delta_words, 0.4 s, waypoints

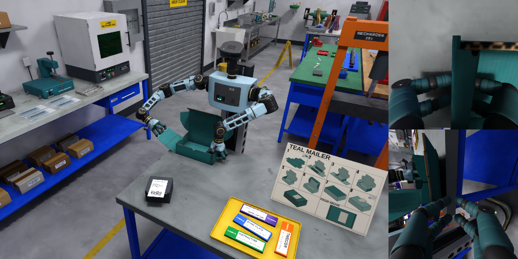R -184 916 1466, 76 51 -40, -45 86 23, 4, tips 19 -10 131, 19 10 131, -19 10 131, -19 -10 131. L 159 948 1238, -1 100 0, -89 -1 45, 6, tips 18 14 106, 19 -8 103, -19 -9 103, -19 12 105. Base. Camera 950, 1 51 86, 100 -2 0

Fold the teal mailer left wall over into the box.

R right 12 up 38 near 7 tipaway 6 tipleft 10 open 1t500500500i500501500m500500500r500499501 L left 1 down 5 away 1 tipaway 0 close 4t501500500i500503500m500503500r500496498 B500500500
